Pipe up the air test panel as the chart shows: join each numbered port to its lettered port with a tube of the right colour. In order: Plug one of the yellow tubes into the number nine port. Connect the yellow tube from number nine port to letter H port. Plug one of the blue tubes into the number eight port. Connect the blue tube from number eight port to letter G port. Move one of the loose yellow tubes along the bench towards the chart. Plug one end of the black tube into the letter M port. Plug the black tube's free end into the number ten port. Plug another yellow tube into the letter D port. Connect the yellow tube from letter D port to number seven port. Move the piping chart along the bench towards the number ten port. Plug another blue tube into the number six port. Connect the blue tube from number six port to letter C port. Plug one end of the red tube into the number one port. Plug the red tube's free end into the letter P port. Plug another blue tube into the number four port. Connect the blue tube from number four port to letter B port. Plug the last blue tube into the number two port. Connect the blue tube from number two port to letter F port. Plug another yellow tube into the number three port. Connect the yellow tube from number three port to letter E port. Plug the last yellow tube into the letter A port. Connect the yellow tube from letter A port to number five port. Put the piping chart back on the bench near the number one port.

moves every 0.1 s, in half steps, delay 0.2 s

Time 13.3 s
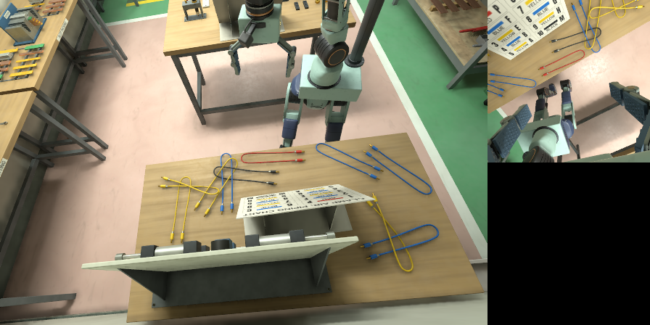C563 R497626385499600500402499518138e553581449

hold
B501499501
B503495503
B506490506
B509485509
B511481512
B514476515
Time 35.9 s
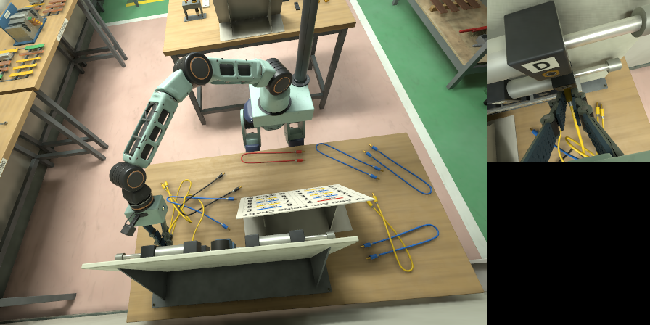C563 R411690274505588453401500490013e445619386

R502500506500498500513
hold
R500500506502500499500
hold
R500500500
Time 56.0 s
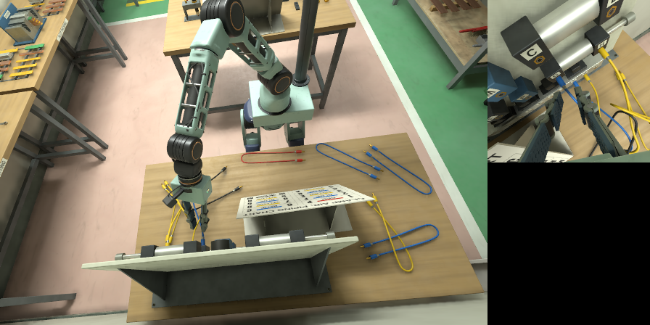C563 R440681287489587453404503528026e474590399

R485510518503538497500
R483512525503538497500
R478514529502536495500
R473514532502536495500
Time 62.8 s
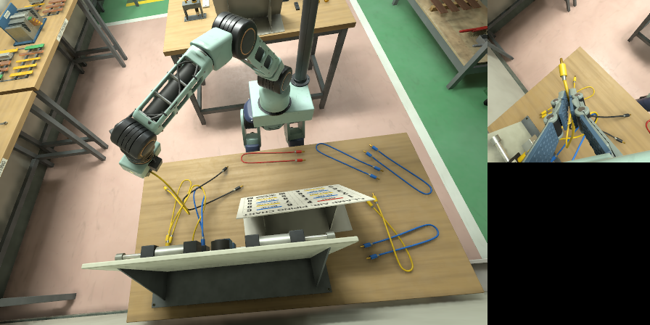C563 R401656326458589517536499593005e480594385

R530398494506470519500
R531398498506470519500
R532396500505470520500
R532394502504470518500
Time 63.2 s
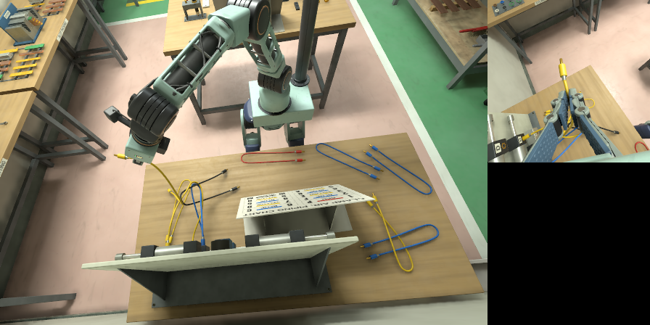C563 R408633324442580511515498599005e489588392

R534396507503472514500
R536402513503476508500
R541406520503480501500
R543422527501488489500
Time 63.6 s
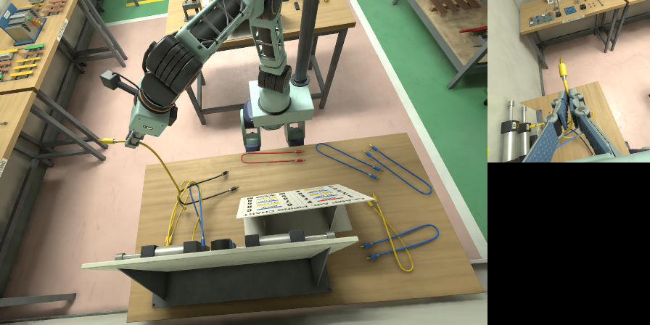C563 R415611326431573499494495600005e497583403

R538444531502494480500
R522470520
R506492506502500495500
R500502500
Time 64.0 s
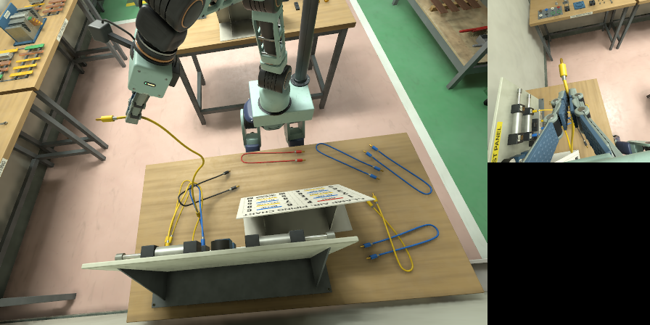C563 R424595331438578493484496599005e500581407

hold
hold
hold
hold
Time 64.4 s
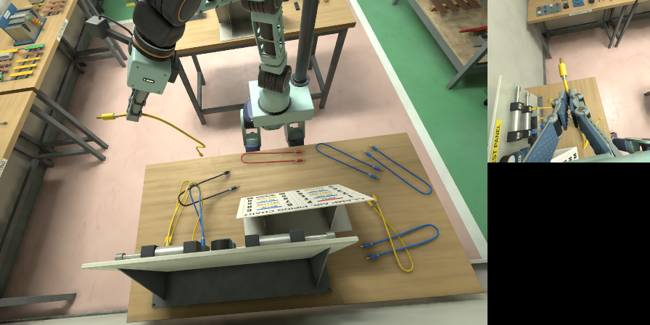C563 R424595332438578494484495599005e499582406

hold
hold
hold
hold
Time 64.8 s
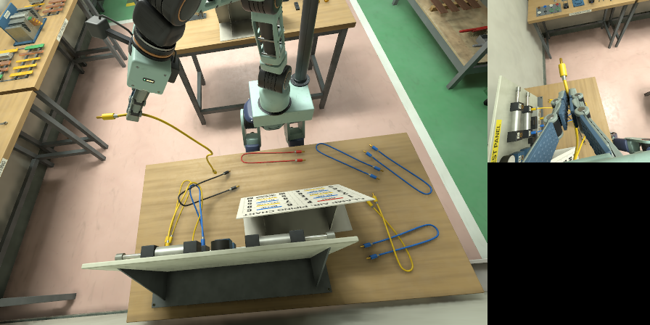C563 R424595332438578494484495599005e499582406

hold
hold
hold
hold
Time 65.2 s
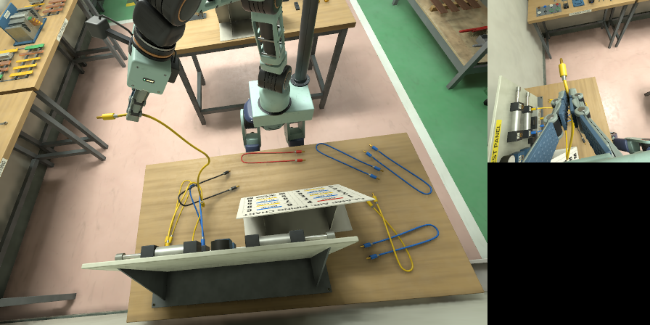C563 R424595332438578494484495599005e499582406

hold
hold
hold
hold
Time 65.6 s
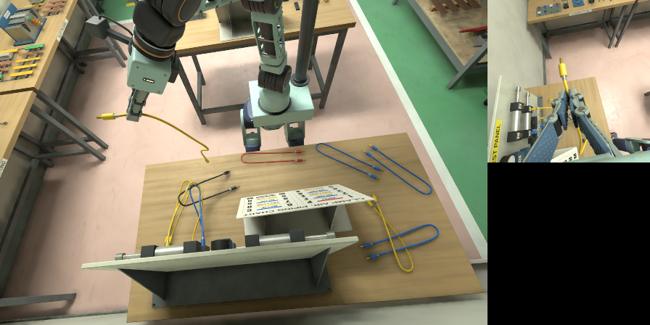C563 R424595332438578494484495599005e499582406

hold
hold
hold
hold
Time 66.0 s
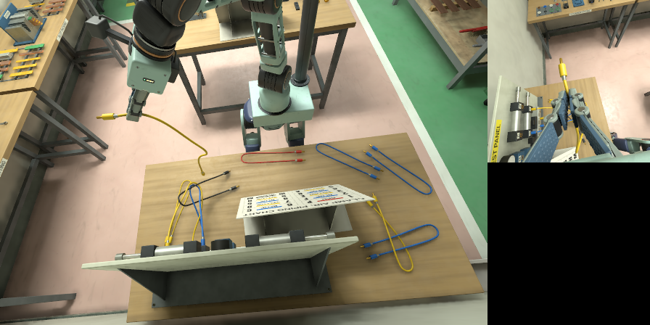C563 R424595332438578494484495599005e499582406

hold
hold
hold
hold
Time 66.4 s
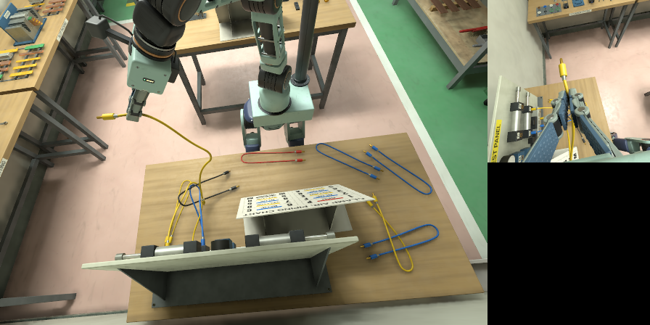C563 R424595332438578494484495599005e499582406

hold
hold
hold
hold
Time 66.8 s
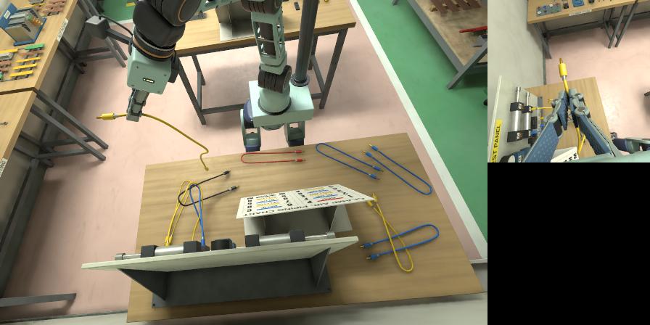C563 R424595332438578494484495599005e499582406

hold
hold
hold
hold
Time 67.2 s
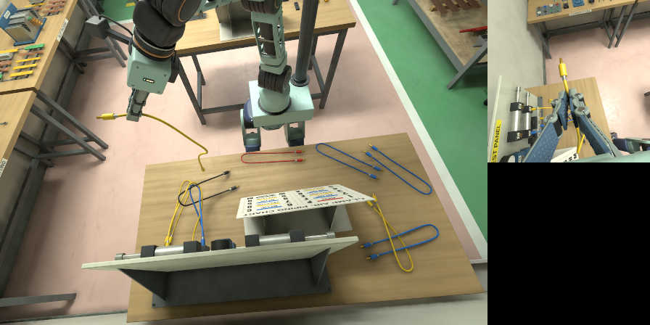C563 R424595332438578494484495599005e499582406

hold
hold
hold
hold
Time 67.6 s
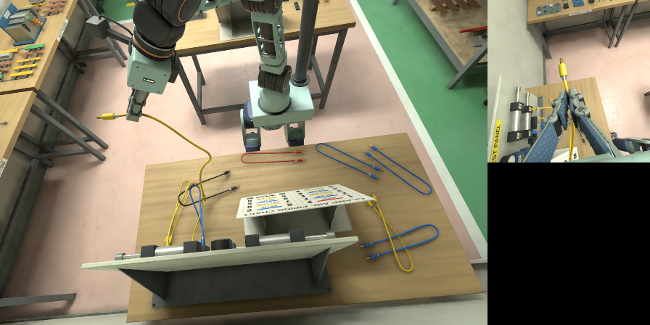C563 R424595332438578494484495599005e499582406

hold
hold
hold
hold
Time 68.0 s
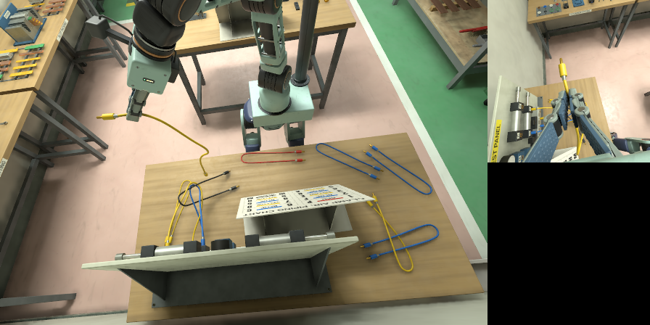C563 R424595332438578494484495599005e499582406

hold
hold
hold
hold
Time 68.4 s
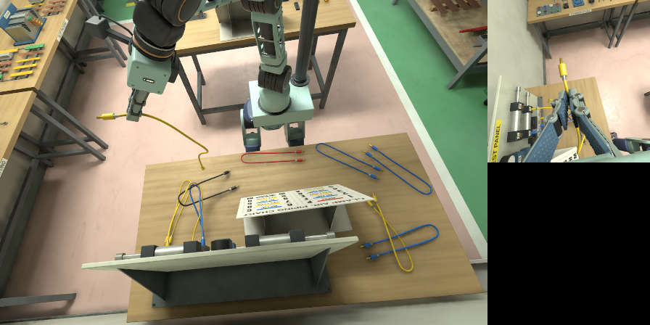C563 R424595332438578494484495599005e499582406

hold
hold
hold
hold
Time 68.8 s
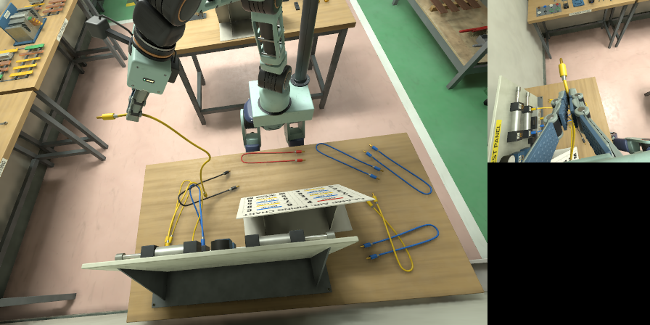C563 R424595332438578494484495599005e499582406

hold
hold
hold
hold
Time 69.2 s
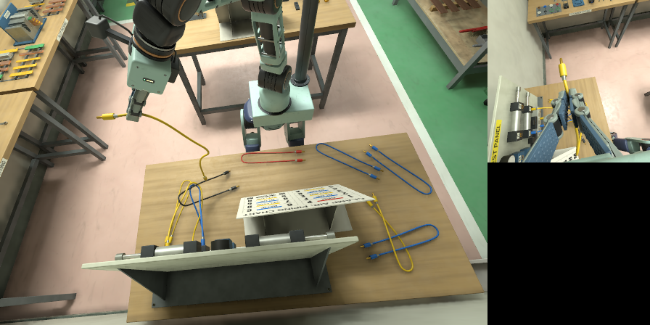C563 R424595332438578494484495599005e499582406

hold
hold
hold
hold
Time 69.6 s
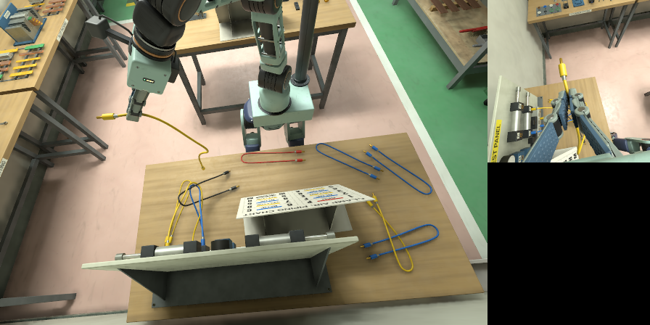C563 R424595332438578494484495599005e499582406

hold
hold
R527502504499504498500
R558504508499508496500
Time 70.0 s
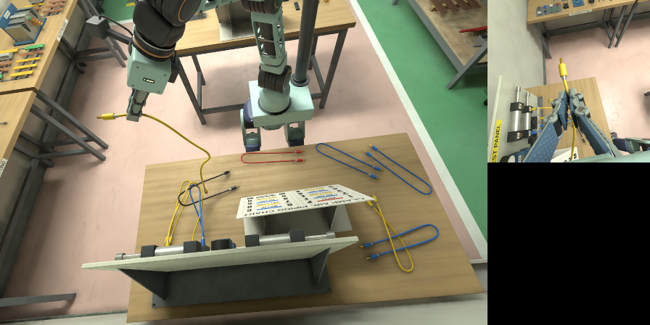C563 R424595332438578494484495599005e499582406

R586506511501510496500
R597508511502510495500
R606514512502510493500
R608516514502512493500
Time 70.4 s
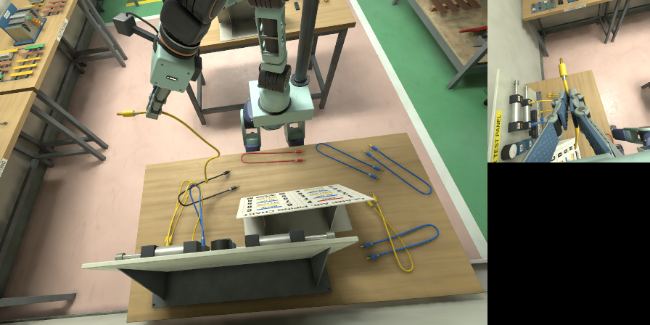C563 R438597333440580497490496599005e502581409

R608520514503510490500
R610528511505510490500
R605536510507510489500
R600548508509506489500
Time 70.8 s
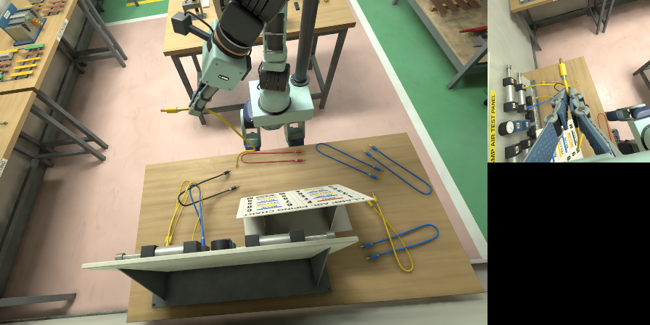C563 R461600336444582502497495600005e507580414

R587566506512502485500
R571582503516500484500
R556596502517498488500
R545604502514496493500
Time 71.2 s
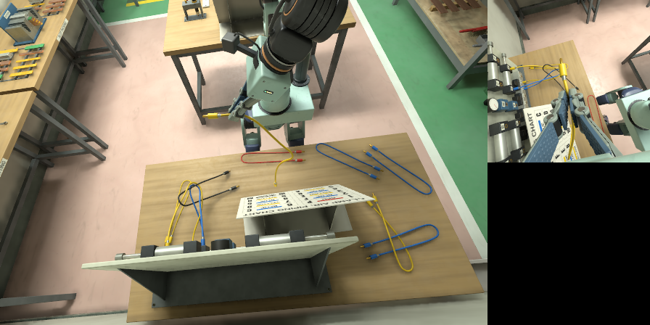C563 R481612338450586510499488599005e509580414

R540604505509496497500
R536604507506496498500
R532604508503494503500
R530604509502494506500
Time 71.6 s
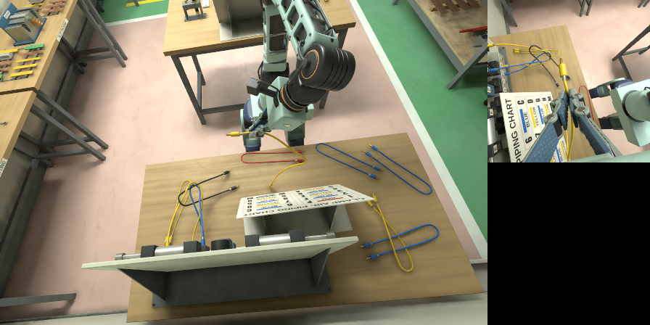C563 R491635339453586518497478597005e509580412

R529604509498496507500
R527606510498498505500
R525608512494498502500
R524608513492498496500
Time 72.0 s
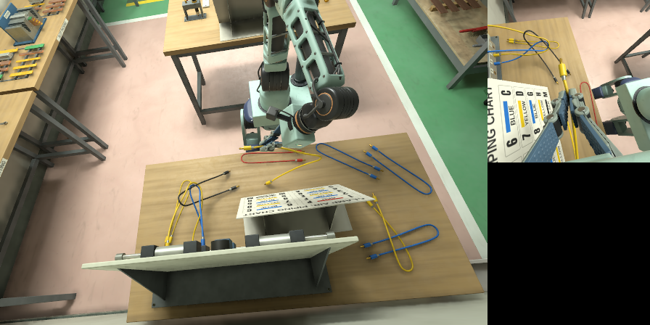C563 R497658340448583517495477597005e511580411

R522608516489498493500
R522606516488500489500
R523604518487500486500
R521606518486500484500e493502492
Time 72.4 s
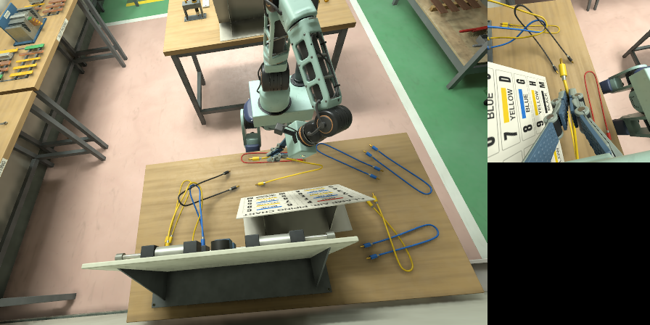C563 R503682343449585512493483598005e512581408

R518598517485500482500e490502491
R516586516485500482500
R516572516488500483500
R510556511489500487500
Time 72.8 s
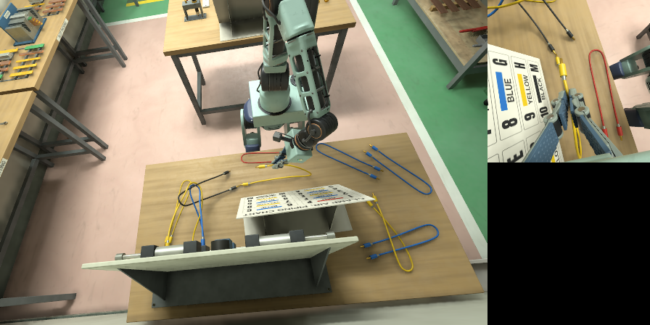C563 R507704347459591503492493599005e511581405

R504532507
hold
R502500499
hold
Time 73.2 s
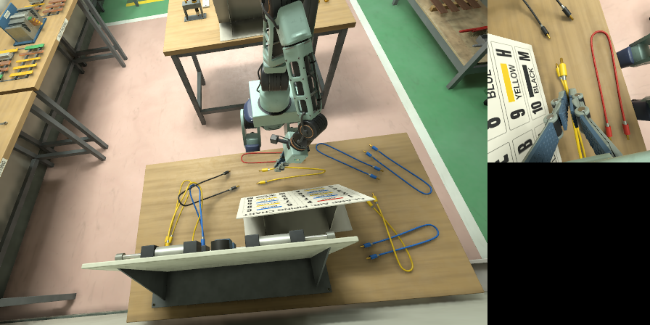C563 R509715349466594497492500600005e510582403

R500500500
hold
R499504504499500498500
R498522513497500499500
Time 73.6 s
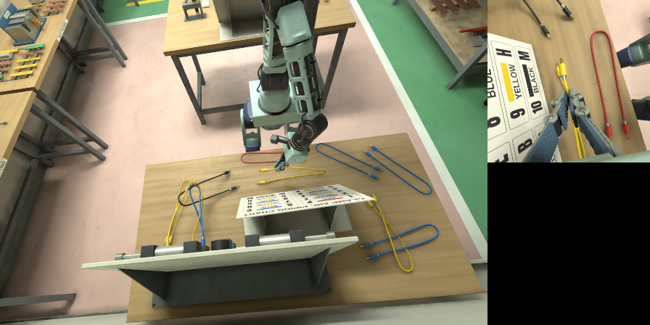C563 R509715349466594497492500600005e511582403

R498542524496500499500
R497556528494500500500
R496556527494500500500
R500554523496498499500
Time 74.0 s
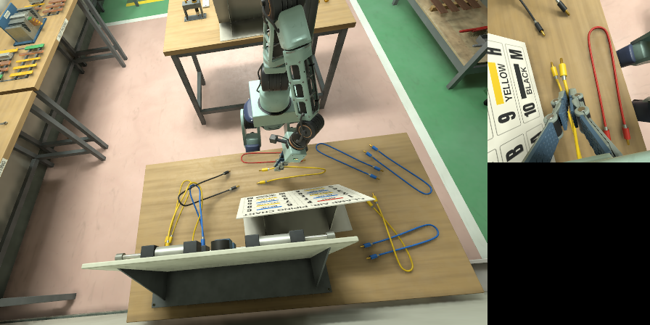C563 R508721352466594495492502600005e511582401

R500546517
R499538511
R499528504
hold
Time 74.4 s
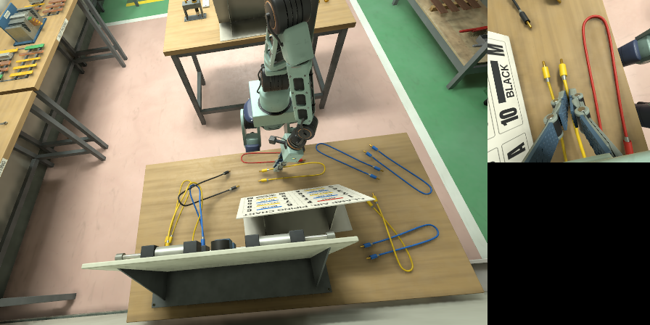C563 R508732357466594493491505599005e513585393

R500502500
hold
hold
R500500500500500500520
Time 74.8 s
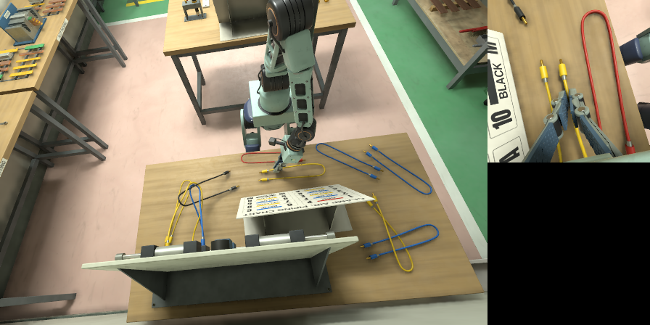C563 R508735357467594492491505599005e514587389

hold
hold
hold
hold
